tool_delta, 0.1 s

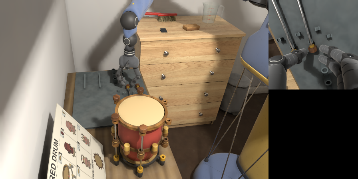R -17 720 1084, -3 100 -1, -98 -3 17, 31, tips 0 -27 177, 15 26 178, -15 26 178. Base. Camera 782, 2 58 81, 100 -3 0

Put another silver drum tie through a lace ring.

R500499503500500500501t500500500i500500500m500500500 B500500500
